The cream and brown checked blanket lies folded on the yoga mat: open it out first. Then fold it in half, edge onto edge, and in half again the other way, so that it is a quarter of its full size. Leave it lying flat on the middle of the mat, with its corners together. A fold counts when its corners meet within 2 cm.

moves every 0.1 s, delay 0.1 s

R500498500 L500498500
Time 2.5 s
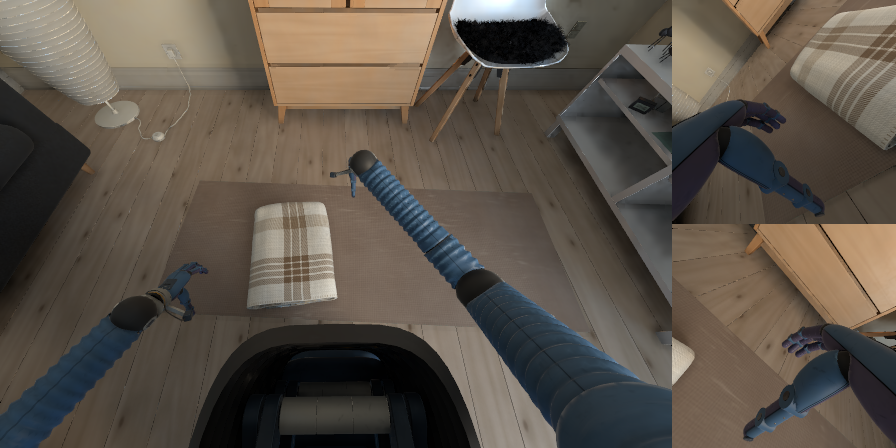C562 R522697402500600500499500600116t515473639i523611642m506611642r489611637e595650279 L388705291500600500501500400116t515527639i523389642m506389642r489388637e345616158

R500504498e487512493 L500503498e506509498
R500514497499500500500e471532482 L500511496499500500500e514522492
R500523495e461546478 L501518496e518532490
R500517499e460545481 L500515500e516533492
R501502504502500500500e462531486 L500506504e515527494
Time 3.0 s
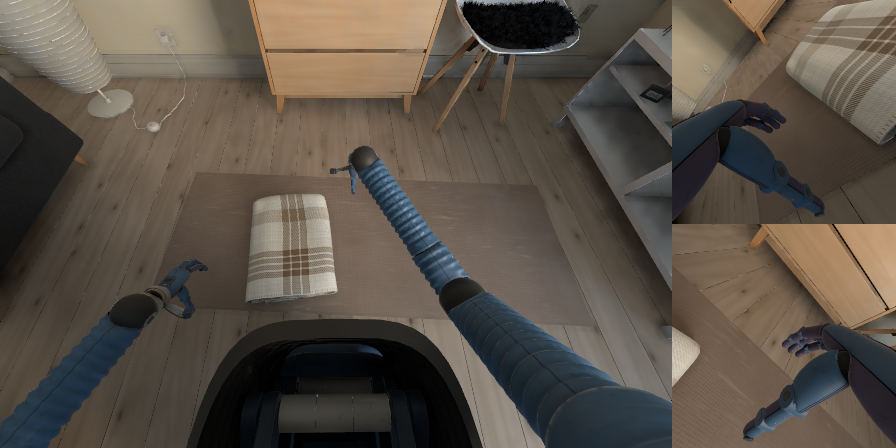C564 R522697397500600498499502600116t515473639i523611642m506611642r489612637e585654269 L388704287501600498501498400116t515527639i523389642m506389642r489388637e349616152

R501492505e469514491 L500497504502500500500e512516497
R500491503e483502497 L501495502
hold
hold
R500499499 L500499500
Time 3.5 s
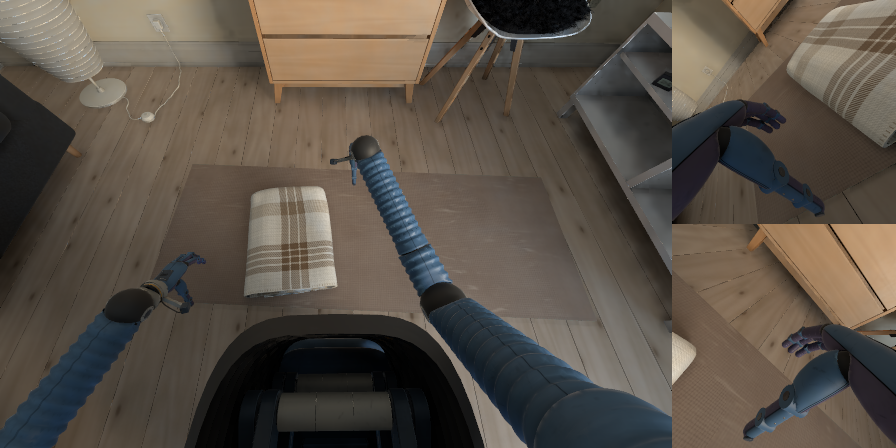C565 R522693397500600500499500600116t515473639i523611642m506611642r489612637e573659264 L388701287501600500501500400116t515527639i523389642m506389642r489388637e354620148

R503497498t500502501i500497500m500497500r500497500 L500497501501501500500t500498501i500503500m500503500r500503500
R511497493500499500500t500506502i500494500m500494500r500494500e522499499 L500496504503505498500t500495502i500506500m500506500r500506500
R521497487500497500500t500509502i500491500m500491500r500491500e545496498 L499495508505510496500t500492502i500509500m500509500r500509500
R533495480500495500500t500509502i500490500m500490500r500490500e554496490 L499494512508515494500t500490502i500510500m500510500r500510500
R538494477500494500500t500509501i500489500m500489500r500489500e548499482 L500493514509517492500i500511500m500511500r500511500
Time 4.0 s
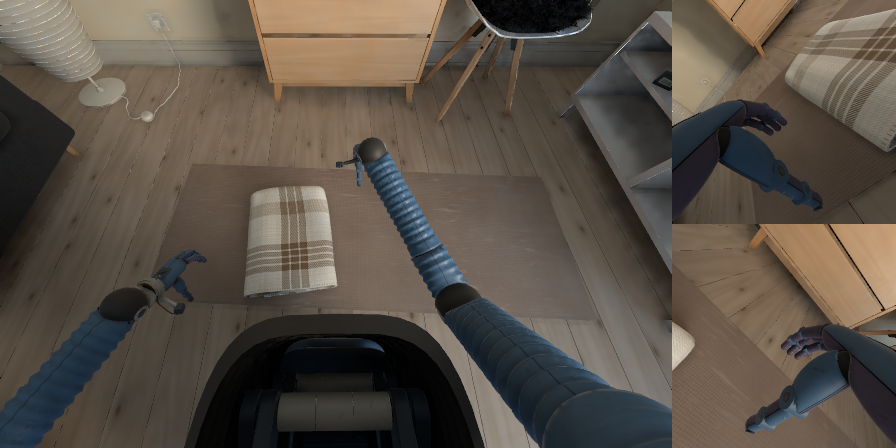C565 R528692394500600500496500600108t515481641i523603642m506603642r490604637e583658263 L388699290505600505490506401108t515520641i523397642m506397642r489396637e348615150

R535495478500495501500t500507503i500489500m500489500r500489500e538500480 L499493513509516492500t500495500i500505500m500505500r500505500e456456536
R531496481500495501500t500511500i500489500m500489500r500489500 L498494512508513493500t500496500i500504500m500504500r500504500e460455541
R529495482500496500500i500490500m500489500r500490500 L499495510507512493500t500497502e458448552
R527496484499496500500i500495500m500495500r500495500 L500495509506511494500t500498501i500503500m500502500
R522498486499497500500t499504500i500497500m500496500r500496500 L499496508505510496500t500502499i500501500
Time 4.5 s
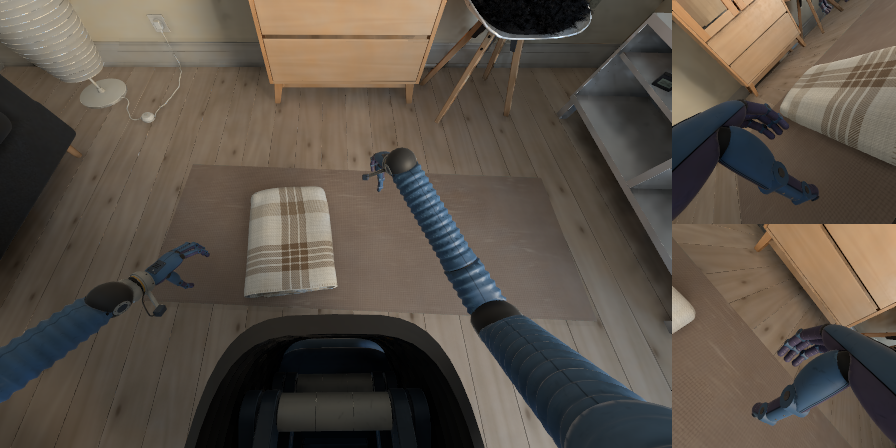C565 R545690383500600501487499599076t515495642i523586642m506586642r490587637e604658253 L388697297521596517466523409092t515513643i523406642m506405642r490405637e326591170

R519495489500497500500t500503502i500497500m500499500 L499495508505509496500t499500500
R518496489t500497499i500499500r500499500 L499495507505508496500i500499500e484467550
R518498488500497501500t500497498 L499495506505507496500t500497503
R519497489500497501500t500498496 L499495506504508496500t500498502
R521496488500497500500t500503498 L498494507505509496500t500499501
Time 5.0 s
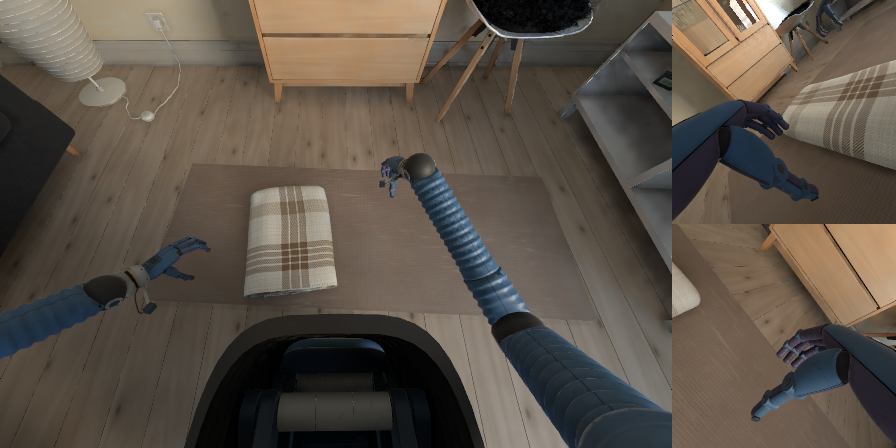C565 R555689376500600500482500598078t515491643i523584642m506584642r490585637e614656246 L389695301531593522455534417091t515512644i523406642m506406642r490405637e315571195

R523496485499497500500 L498494508506511495500e499498518
R524496485500497500500t500505501 L500495508506511495500e502509509
R524495485500496500500t500506502i500496500m500498500 L500496509506511495500e503515505
R533496480500495500500t500501500i500499500m500499500 L500495514508514493500e506526503
R544495473500494500500t500501500i500501500 L500496519510519491500e509537505
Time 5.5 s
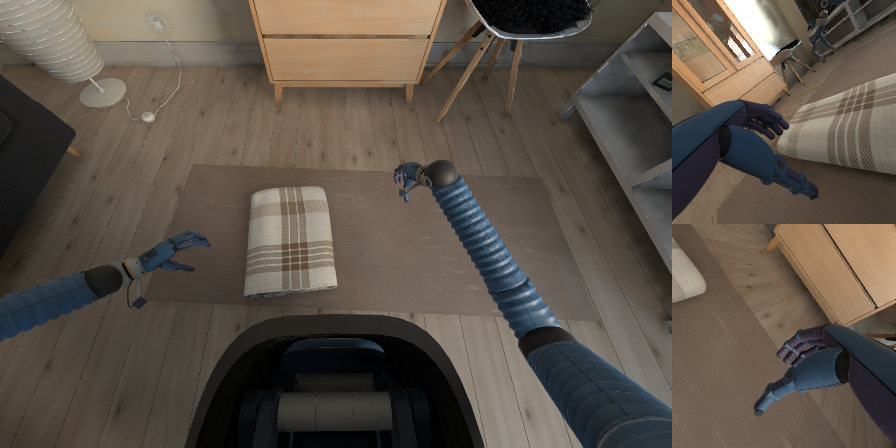C565 R568687369501600500475500597070t515499643i523582642m506584642r490585637e626653238 L388694307543587524443547433090t515511644i523406642m506406642r490405637e314569205

R550493469500493501500i500502500m500501500 L500497522512522490500
R551494468499492501500 L500502523512523490500
R552493469499492500500 L502507527513523490500
R552493468500493500500 L505515530513523490500
R551494468500493500500 L510530529510518492500
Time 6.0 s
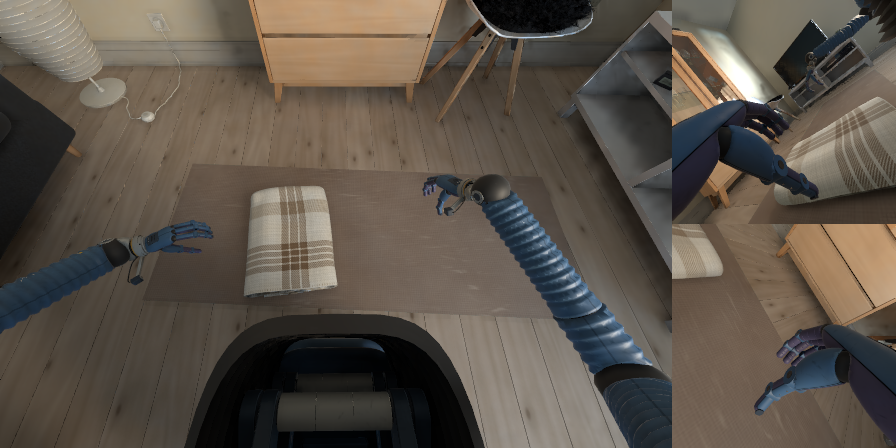C565 R595685352501600500462500593071t515498642i523584642m506584642r490585637e651639221 L390695319568571520434570472090t515511644i523406642m506406642r490405637e321593212

R551494469500493500500 L514543526506512495500
R546493472499493501500 L515548521503506497500
R539494476499494501500 L515546516
R529496483500496500500 L511536511
R519498488500497500500e509485490 L508525507
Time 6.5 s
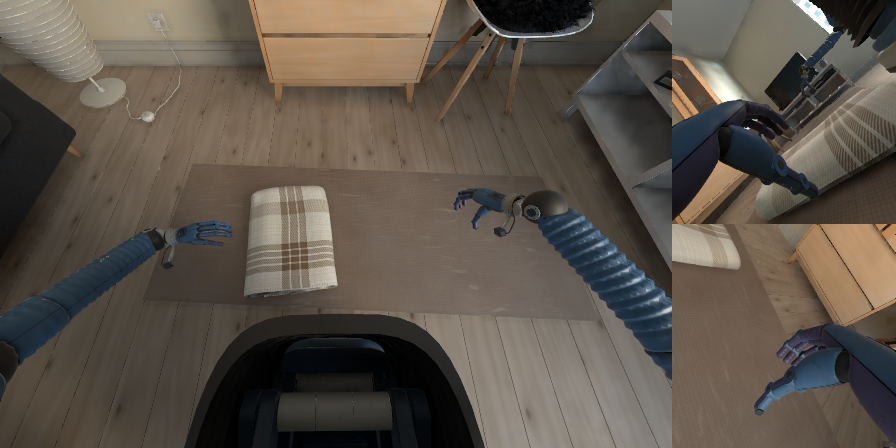C565 R618682337500600501451500587071t515498642i523584642m506584642r490585637e672617205 L397717330576564513437577489090t515511644i523406642m506406642r490405637e341622231

R510498493 L504513505
R504498497 L502505502
L500500500
hold
hold
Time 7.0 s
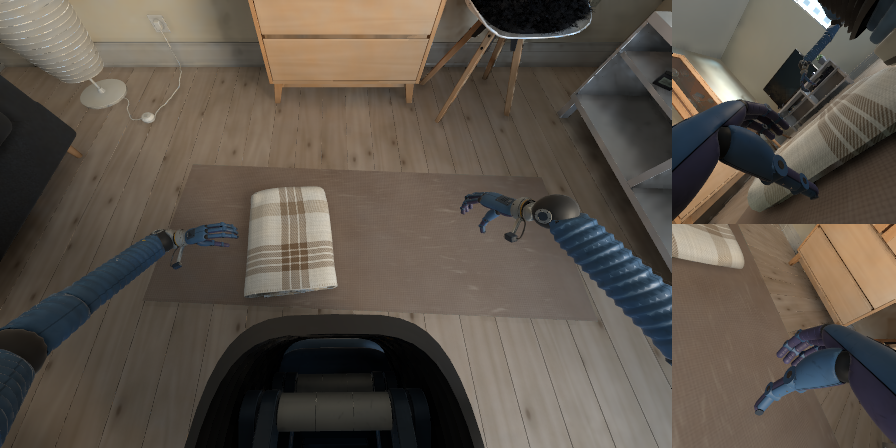C565 R622682335500600500449500586071t515498642i523584642m506584642r490585637e675612202 L398723332575564514437577488090t515511644i523406642m506406642r490405637e347628235

hold
hold
R500497500 L499497499
hold
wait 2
L506507501
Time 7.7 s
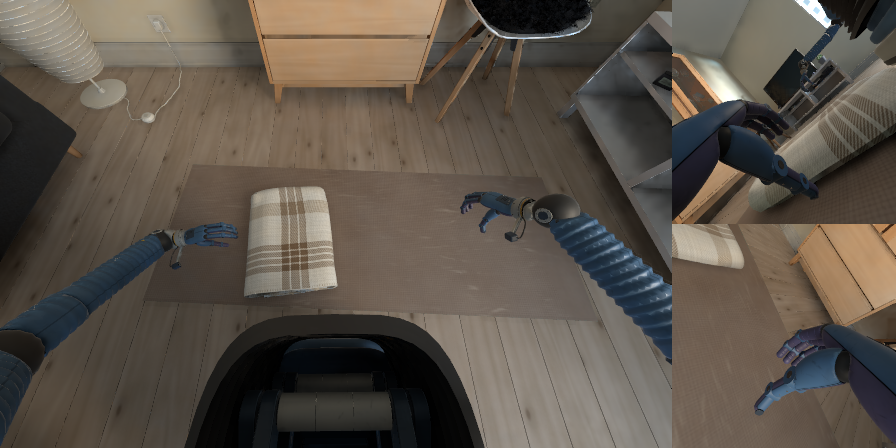C565 R622682335500600500449500586071t515498642i523584642m506584642r490585637e675612202 L398723332575564514437576488090t515511644i523406642m506406642r490405637e346627235

R500498499 L511514502
L511515501
L506509501
L503506501
L502505500
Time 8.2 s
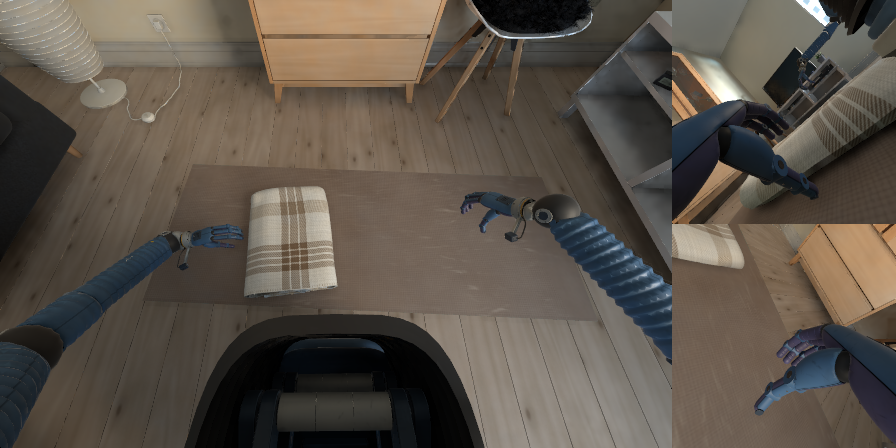C565 R622682335500600500449500586071t515498642i523584642m506584642r490585637e675612202 L402729333575564514437577488090t515511644i523406642m506406642r490405637e351631237

L501505500
L500505500
L501505500
L501505499
L500503499
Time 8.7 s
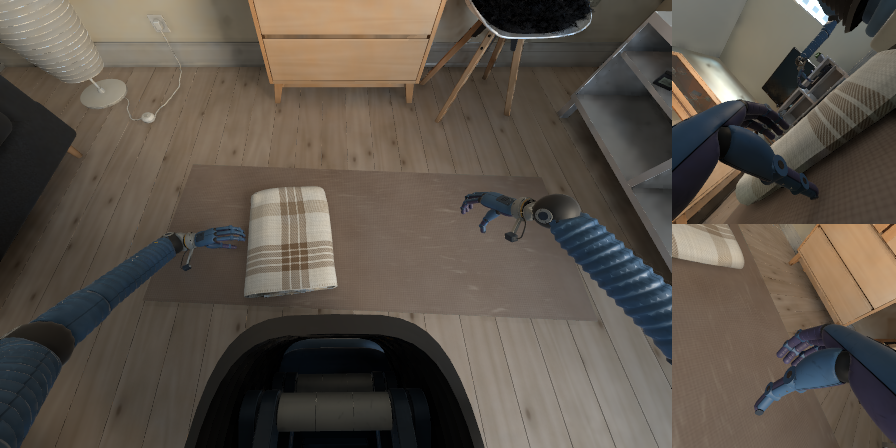C565 R622682335500600500449500586071t515498642i523584642m506584642r490585637e675612202 L402732333575564514437577488090t515511644i523406642m506406642r490405637e354633239

hold
Lt500502499
hold
L502499500t500503499
L508496501t501504499
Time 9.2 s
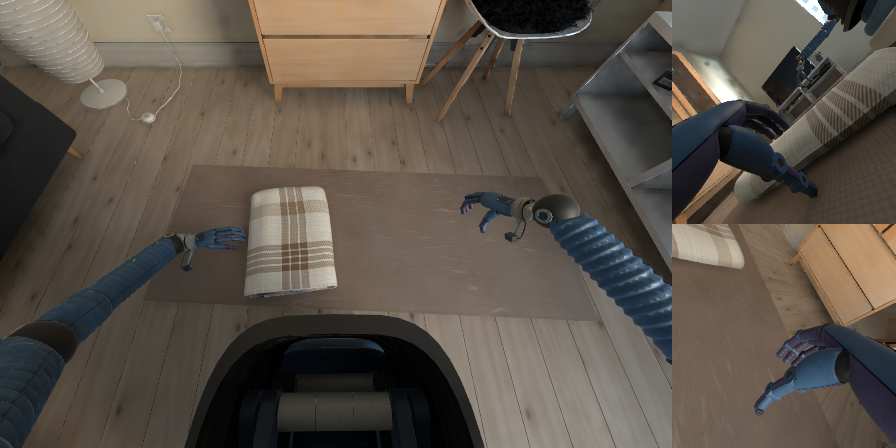C565 R622682335500600500449500586071t515498642i523584642m506584642r490585637e675612202 L402733333575565514436576488088t515510644i523406642m506406642r490405637e354634239

L514493502
L522495504
L526497505t500499500
L525498505
L521498504t499499501
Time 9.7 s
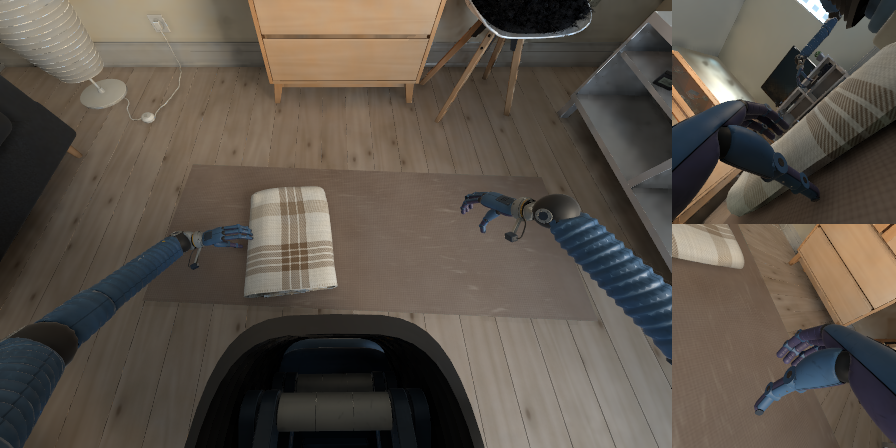C565 R622682335500600500449500586071t515498642i523584642m506584642r490585637e675612202 L411732334575565514436576488092t515513643i523406642m506406642r490405637e355634239

L512498502
hold
hold
hold
hold
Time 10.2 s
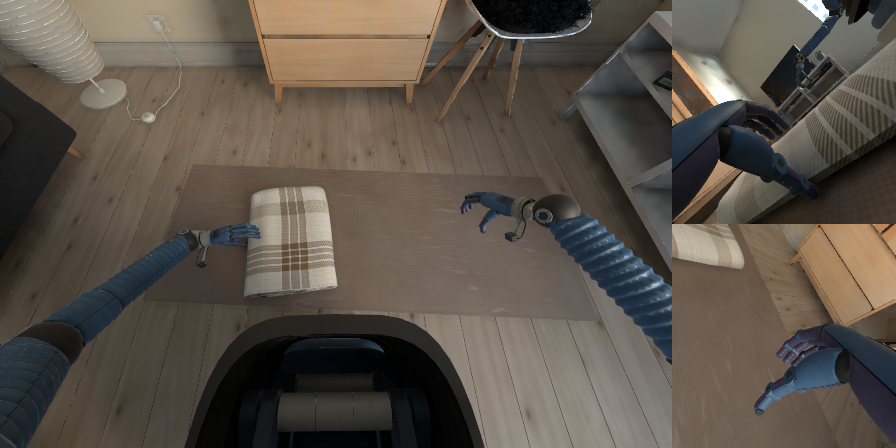C565 R622682335500600500449500586071t515498642i523584642m506584642r490585637e675612202 L416732336575565514437576488091t515512644i523406642m506406642r490405637e356635239

L501499500
L502499500
hold
hold
hold
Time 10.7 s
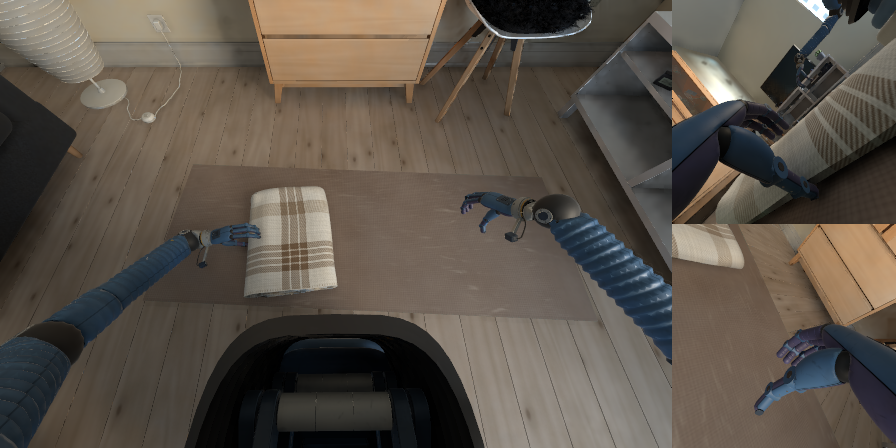C565 R622682335500600500449500586071t515498642i523584642m506584642r490585637e675612202 L417732336575564514437576488091t515512644i523406642m506406642r490405637e356636239

L502498500t500496498i500503500m500504500r500504500
L503498501t500494498i500505500m500505500r500505500
L504499501i500505500m500505500r500505500
L504499501t500499499i500505500m500505500r500505500
L504498500i500505500m500505500r500505500
L504498500t501496498i500505500m500505500r500505500
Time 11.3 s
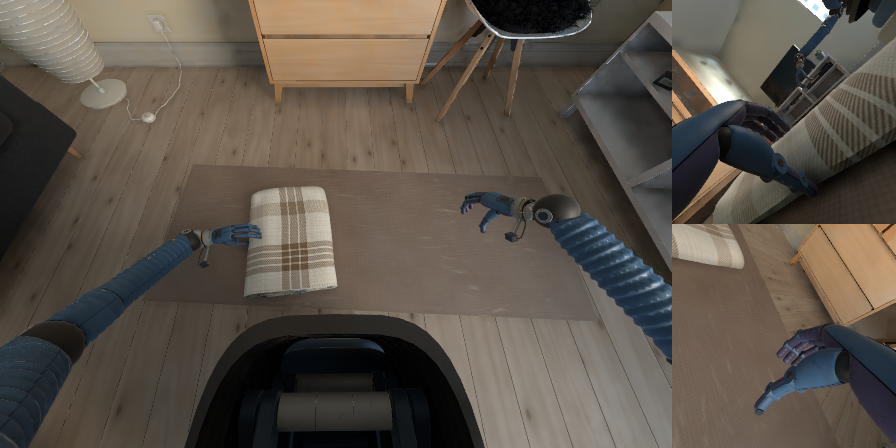C565 R622682335500600500449500586071t515498642i523584642m506584642r490585637e675612202 L418732336575564514437576488083t514510643i523412642m506412642r490411637e357636239

L504499501t500496500i500505500m500505500r500505500
L504499501t500495501i500505500m500505500r500505500
L504498501t500495501i500505500m500505500r500505500
L504498500t500495501i500505500m500505500r500505500
L505499501t500495501i500505500m500505500r500505500
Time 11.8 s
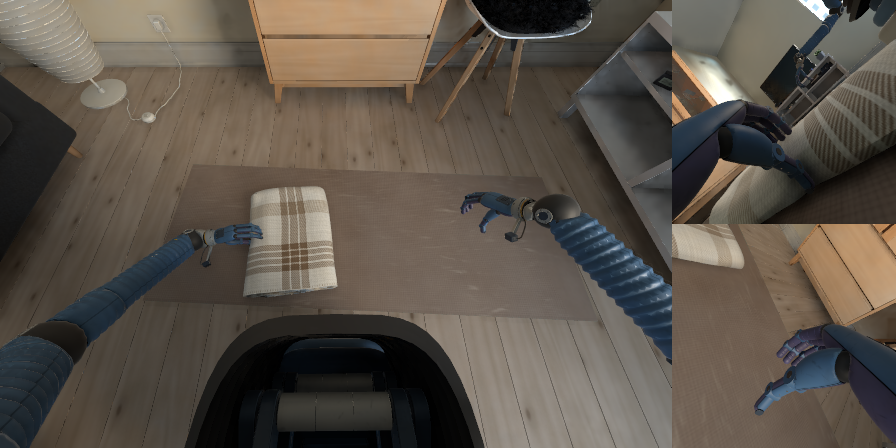C565 R622682335500600500449500586071t515498642i523584642m506584642r490585637e675612202 L420732336575565514437576488069t515504642i523419642m506420642r490419637e357636239

L505499501t500495501i500505500m500505500r500505500
L504498501t500495501i500505500m500505500r500505500
L503498500t500495501i500505500m500505500r500505500
L503499500t500495501i500505500m500505500r500505500
Lt500495501i500505500m500505500r500505500
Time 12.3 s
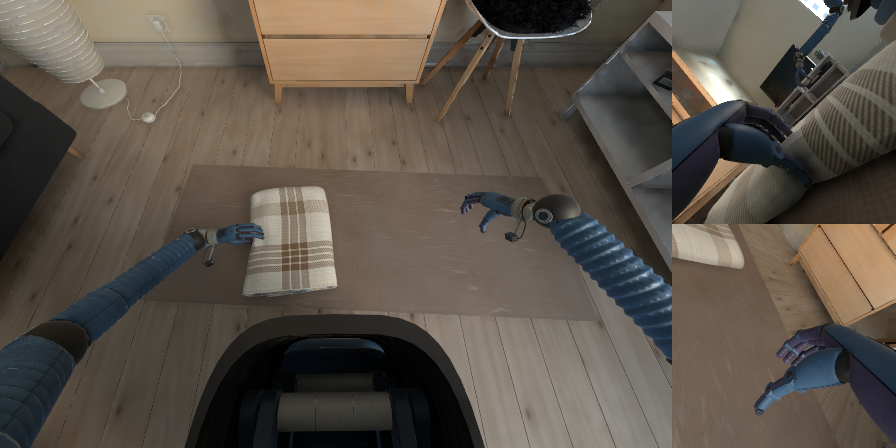C565 R622682335500600500449500586071t515498642i523584642m506584642r490585637e675612202 L422732337575565514436576488057t515499643i523427642m506427642r490427637e357637239

Lt500495501i500505500m500505500r500505500
Li500505500m500505500r500505500
Lt500495501i500506500m500506500r500505500
Li500506500m500506500r500505500
Li500506499m500506499r500505500
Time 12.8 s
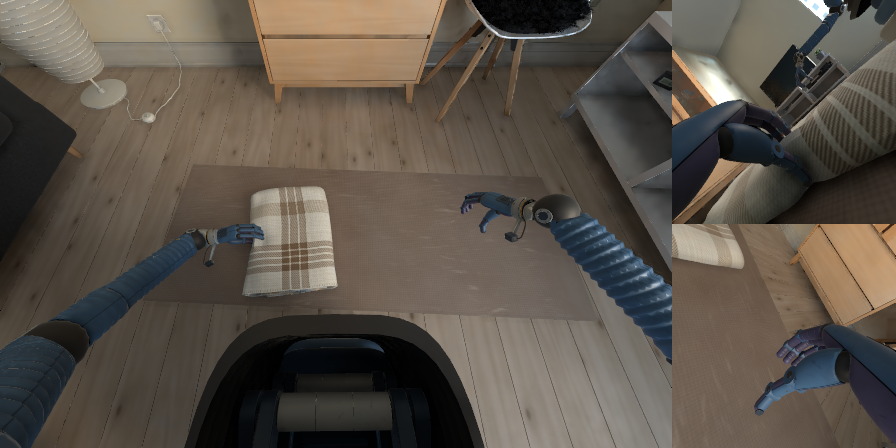C565 R622682335500600500449500586071t515498642i523584642m506584642r490585637e675612202 L423732337575565514436576488049t515497643i523433643m506433643r490435637e358637239

Lt499500500i500507499m500507499r500505500
Li500507499m500507499r500505500
L501497500m500506499r500506500
L504487501t500499500i500507499m500507499r500506500
L508476501t500499500i500507499m500507499r500506499
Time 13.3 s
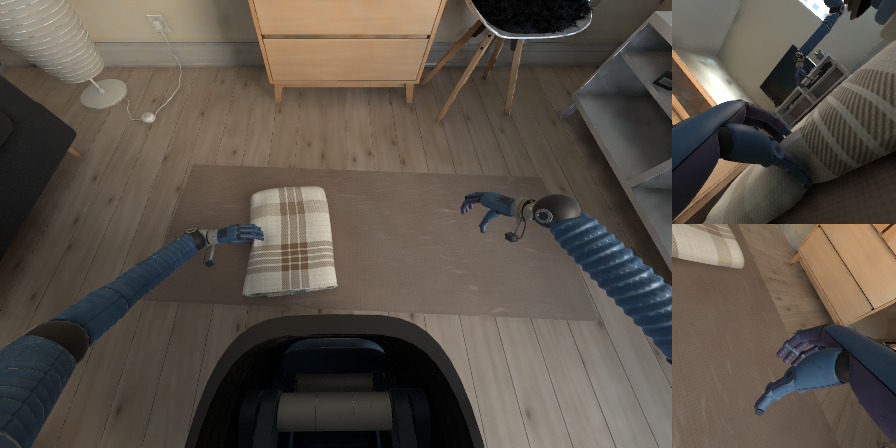C565 R622682335500600500449500586071t515498642i523584642m506584642r490585637e675612202 L423731337575564514437576488045t515499643i523438643m506440643r490441638e357637239

L513465502t501500500m500506499r500506499
L515460503i499505500m500506500r500506499
L513464503i499505500m500505500r500505500
L509474501t500499500i500505500m500506500r500505500
L505485500t499500500i500506499m500507499r500505500
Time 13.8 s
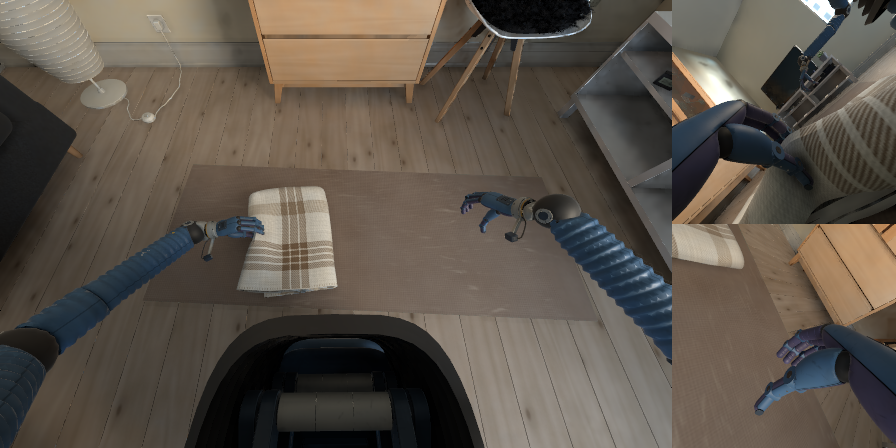C565 R622682335500600500449500586071t515498642i523584642m506584642r490585637e675612202 L429715338575565514436576488039t515501643i523446643m506448643r490450637e349630235

Li500506499m500507499r500505500
Li499506500m500507499r500505500
Lt500499500i499506500m500507499r500504500
Lt500499500i500507499
Li500503498m500503498
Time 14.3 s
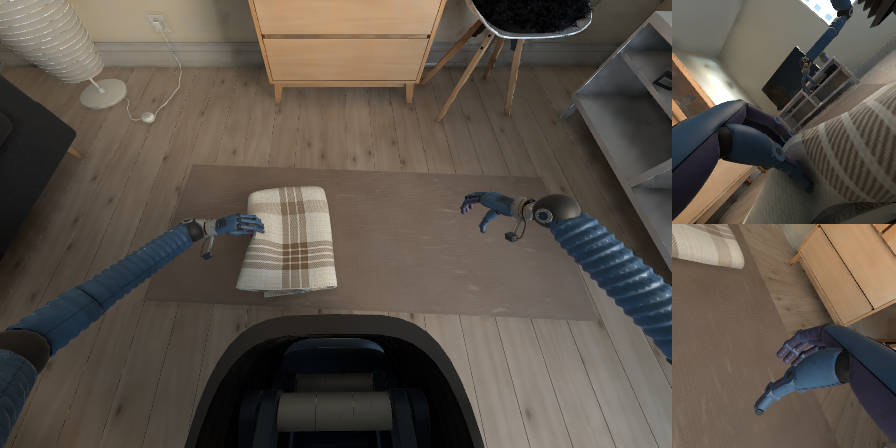C565 R622682335500600500449500586071t515498642i523584642m506584642r490585637e675612202 L430712338575565514437576488036t515504642i523452643m506454644r490456638e347629235

Lt500484503i498508495m499506496
Lt501470505i495513492m499509494
Lt501461504i495517490m499511493
Lt501464503i495517491m499512494
Lt501466502i498517491
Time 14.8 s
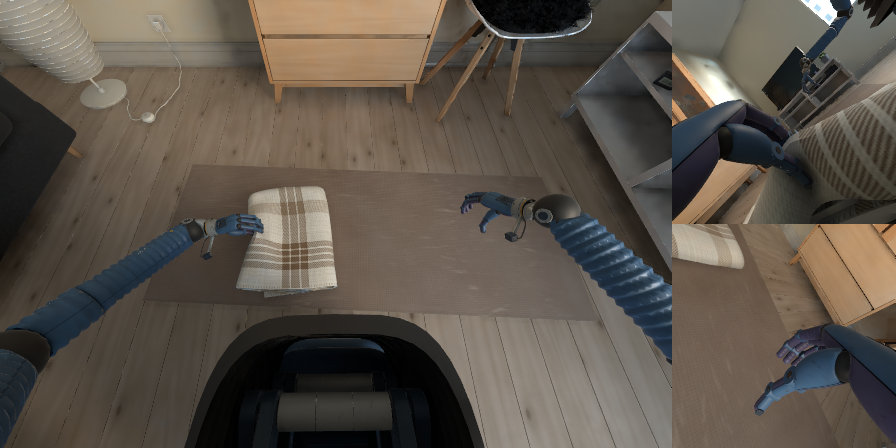C565 R622682335500600500449500586071t515498642i523584642m506584642r490585637e675612202 L430712338575564514437577488027t515498644i520456641m506456642r489457638e348629235

Lt501467502i499517491
Lt501466502i495518492m499513494
hold
Lt501465502
L500498500500500501500
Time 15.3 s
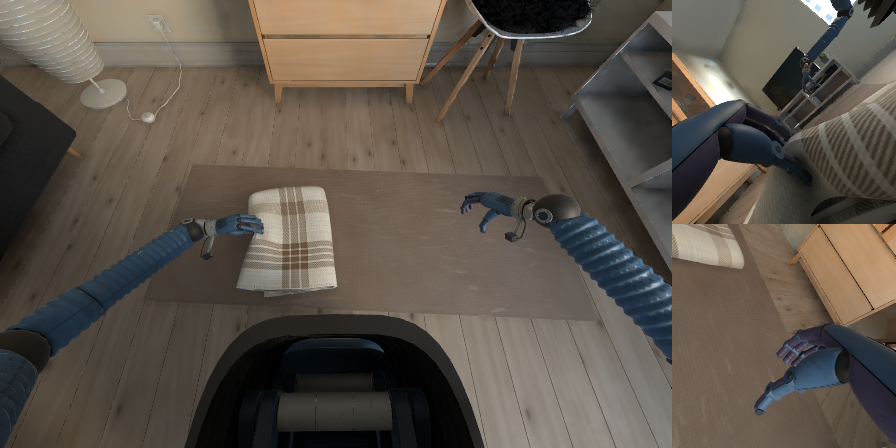C565 R622682335500600500449500586071t515498642i523584642m506584642r490585637e675612202 L430712338575564514437577488025t515497644i524458642m505457643r489456639e348629235

hold
Lt501465501
hold
hold
L507488501
L516477503500500501500
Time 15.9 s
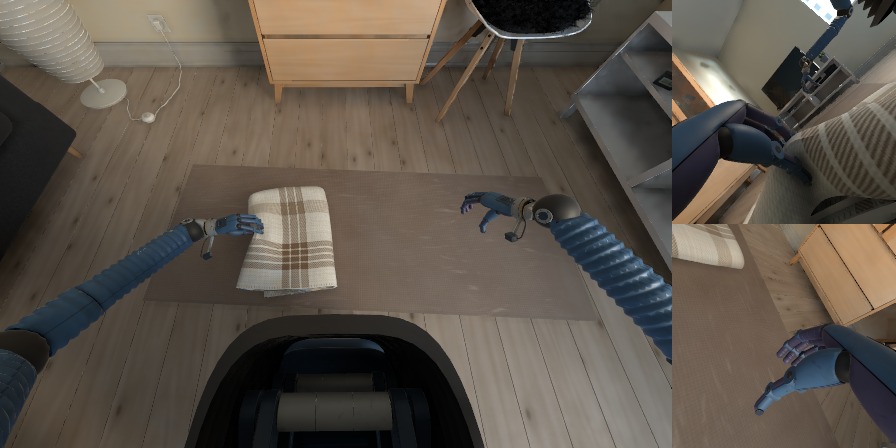C565 R622682335500600500449500586071t515498642i523584642m506584642r490585637e675612202 L430712338575565514436576488024t515496644i524458642m504457643r489456639e347628235

L525464505
L532456506500500502500
L539452507499499502500i493518490
L544453506499498503500
L549458505499496504500
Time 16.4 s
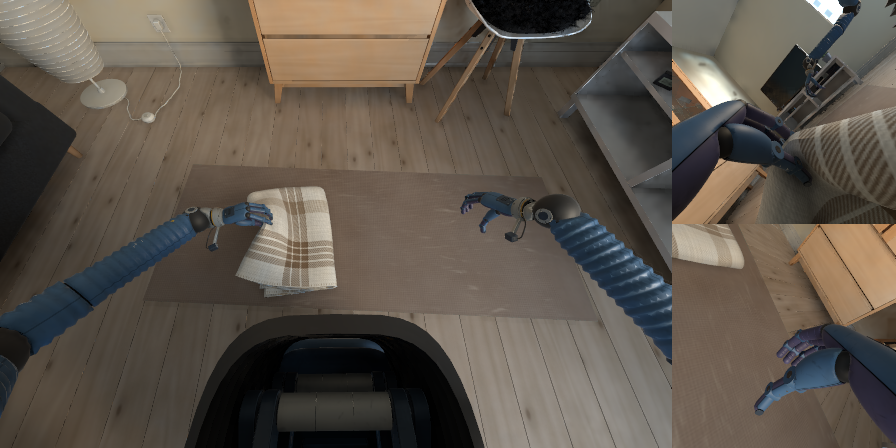C565 R622682335500600500449500586071t515498642i523584642m506584642r490585637e675612202 L445694341573567514434574487024t515496644i524458642m504456643r489456639e343623236

L553462506499494504500
L556467506499492504500
L557471505499492505500
L553478504499493505500m501513492
L547485504499494505500
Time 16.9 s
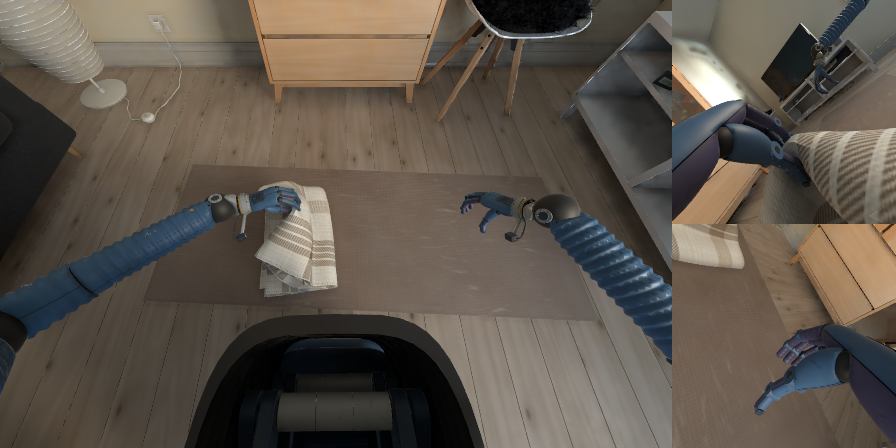C565 R622682335500600500449500586071t515498642i523584642m506584642r490585637e675612202 L473676344565573520430568478024t513496644i522457642m504456644r489456639e343618246

L544490503498494505500
L541496503498496505500
L539502503498498506500
L538505503498498506500
L542512504498499507500
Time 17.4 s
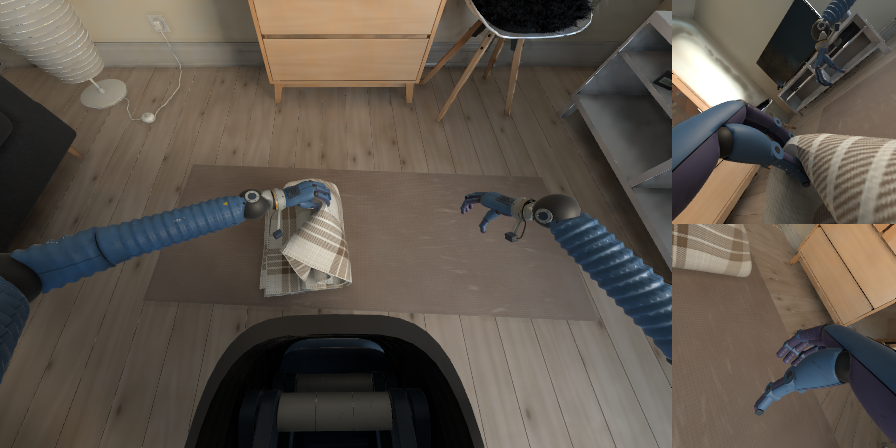C565 R622682335500600500449500586071t515498642i523584642m506584642r490585637e675612202 L497674346556580522426560470024t513496644i522458642m507456643r489456639e349608270

L546525504497501509500
L548534505497502510500
L546539505496503510500
L546541504496504510500
L547540503497504509500
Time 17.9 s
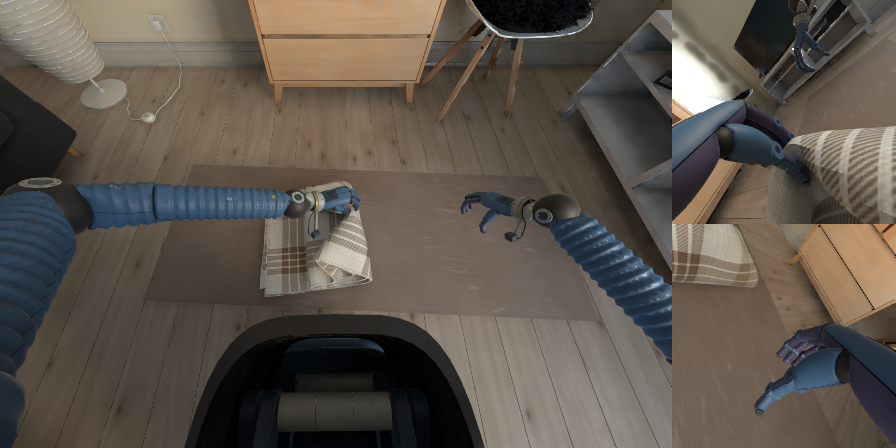C565 R621682335500600500449500586071t515498642i523584642m506584642r490585637e675612201 L520690348544588517418547468024t514496644i522458642m507456643r489456639e373598302

L548539502497503508500
R499498500 L549538502497503508500i495519490e575501530
L551536502498503508500t502465501e577503524
L552535501498502507500e576508516
L549534499498502506500e572512508
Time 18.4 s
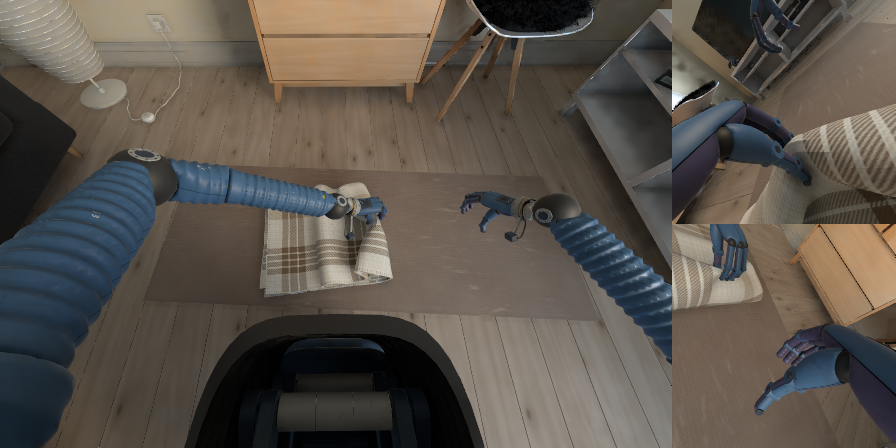C565 R621682335500600500449500586071t515498642i523584642m506584642r490585637e674612201 L546712350532594510410534472024t515496644i522458642m507456643r489457638e410599318

L545529500499502505500e567512502
L536521500500501503500e554510498
L526515499500501502500e540509497
L515508498e524508497
L507502498e511506497
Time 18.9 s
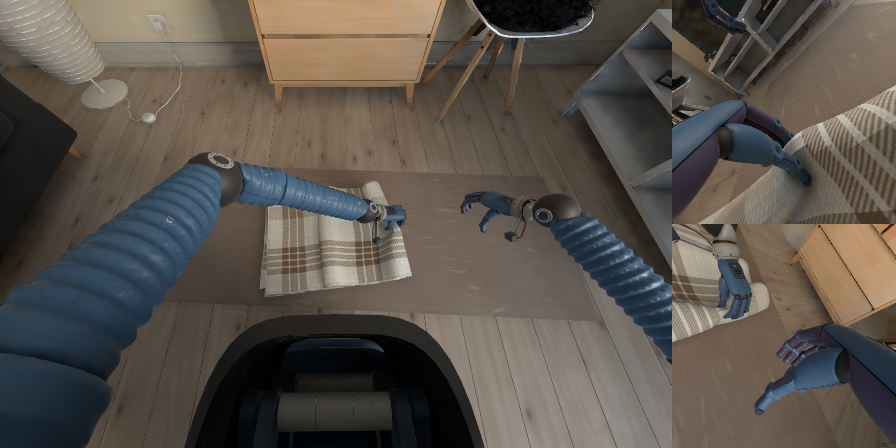C565 R621682335500600500449500586071t515498642i523584642m506584642r490585637e674612202 L566728350525597507407526474025t514497644i522457643m507456643r489456639e440604320

L502498499500500500500e503506496
Le499509495
hold
hold
hold
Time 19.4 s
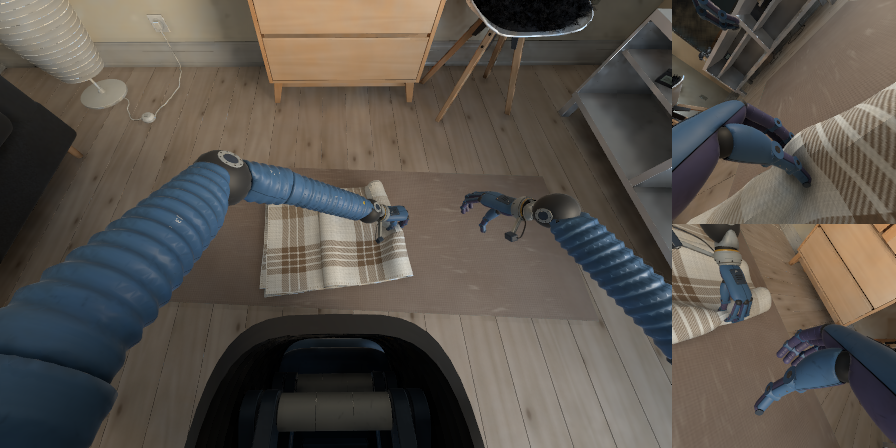C566 R621682335500600500449500586071t515498642i523584642m506584642r490585637e674612201 L568729350523597507406524474025t514497644i523457643m507456644r489456639e443603320

L501498498
R500498499
Lt502469502i497512492m498505495r500496500
Lt501485502i501488499m499487499r499484501
Lt501499500i501471500m499468499r500471500
Lt502503499i499470500r500469499
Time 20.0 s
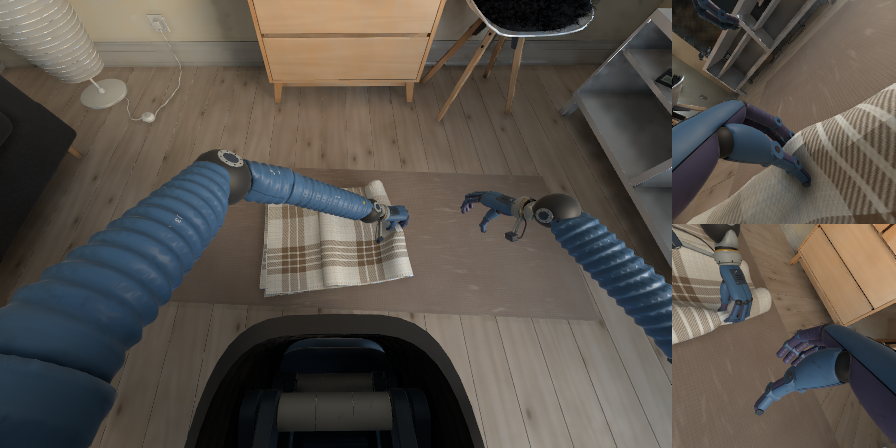C566 R621682335500600500449500586071t515498642i523584642m506584642r490585637e674611201 L568728350523597507406524474029t513496644i525453643m506451644r489450639e443603320

L501497499t502506499i498474498m499480498r501477497
Lt502506499i498484498m500489499r500488498
Lt501505499i499494499r500496499
Lm500497500
Li501502501
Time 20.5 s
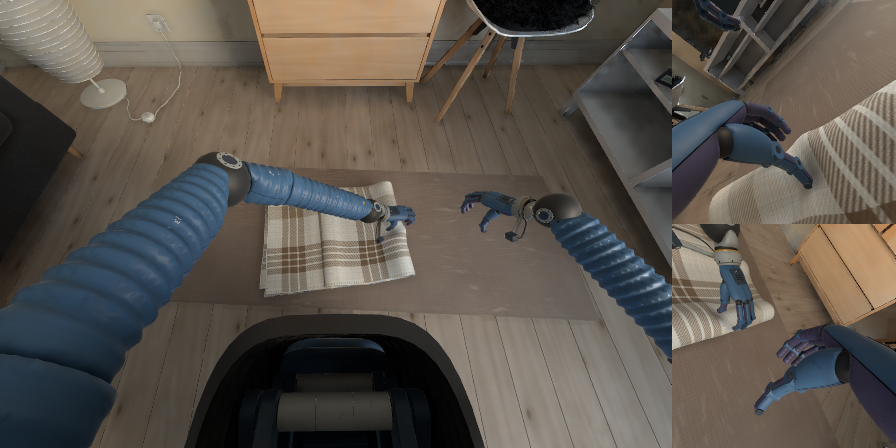C566 R621682335500600500449500586071t515498642i523584642m506584642r490585637e674611201 L568728350524597507407525474067t515500643i522417641m506419642r489417637e442604320

L499496499
L499495499
L500494500t501501500
R499498500 L500493500
L500491500t500499500
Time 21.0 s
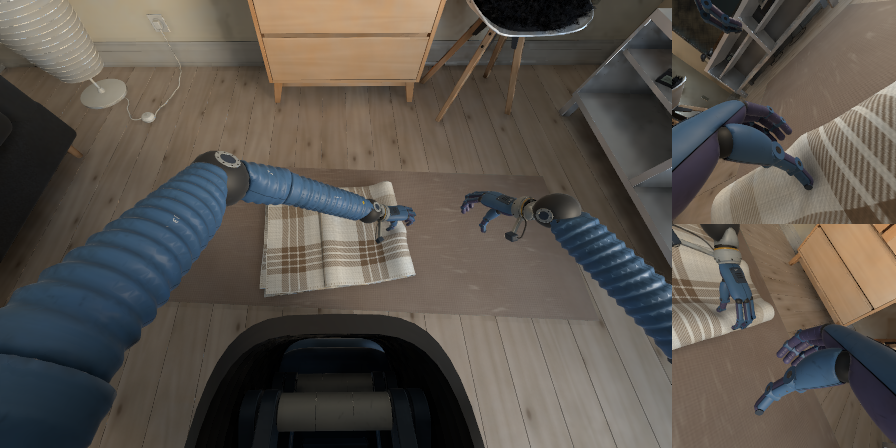C566 R621682335500600500449500586071t515498642i523584642m506584642r490585637e674611201 L568727350524597507407525474067t515501643i523418642m506418642r489417637e442603320

R496497500500498500500 L499484500t499498500
R491497499500496500500 L497475500
R487498500500494500500 L495461501e496464516
R486499500500494500500 L493449500e495451519
R487499500500495500500 L487441500500500499500e487445519
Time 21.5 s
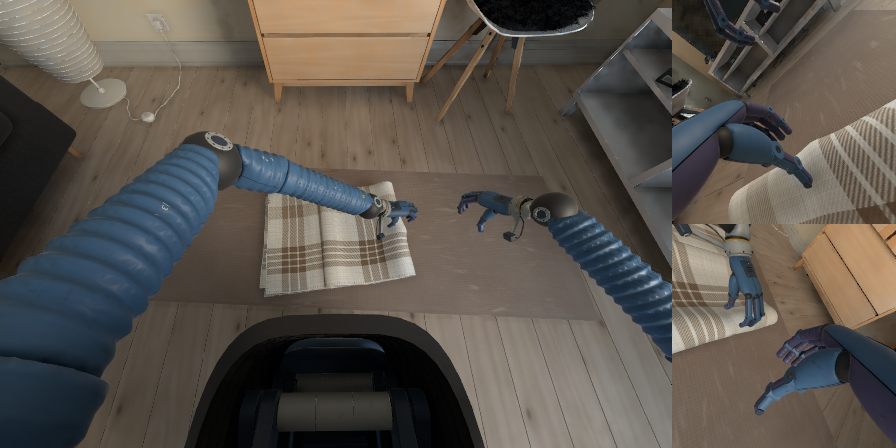C566 R617681335500600500445500583071t515498642i523584642m506584642r490585637e674612203 L567716350524597507407525474065t515498643i523418642m506418642r489417637e440592325

R487499500500496500500 L479440499500499499500e478447515
R481501501500496500500 L465451497500499498500e462461508
R475501502500494500500 L452461498501498497500e445477499
R464503502500491500500 L442475497501497497500
R453504504500489500500 L438485497501497496500
